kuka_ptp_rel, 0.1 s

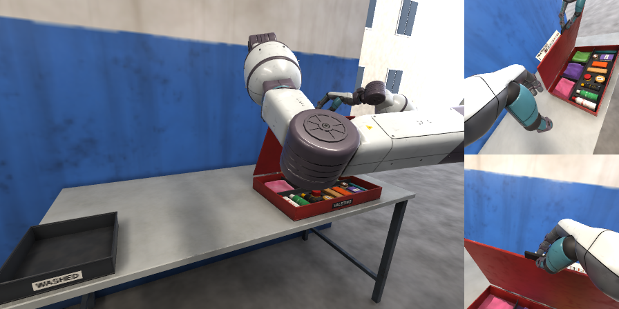R joints 84 28 -53 118 24 -74 73, 749 76 1259, 44 45 -78, 87 0 49, 4, tips 22 47 153, 30 72 154, 5 71 155. L joints 71 76 -22 102 97 -86 -12, 618 490 1272, -1 -1 -100, -82 58 0, 76, tips 21 -10 153, 30 -106 155, 6 -106 155. Torso joints 507. Base. Camera -118 974 1361, 87 -40 -28, -41 -91 2

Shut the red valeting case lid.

R: PTP_REL {A1 -1.28, A2 0.61, A3 -0.47, A4 2.42, A5 -2.88, A6 -0.06, A7 0.77}
R: GRIP(0.0)
L: PTP_REL {A1 0.15, A2 -0.01, A3 0.06, A4 -0.01, A5 0.01, A6 -0.10, A7 0.02}
L: GRIP(76.8)
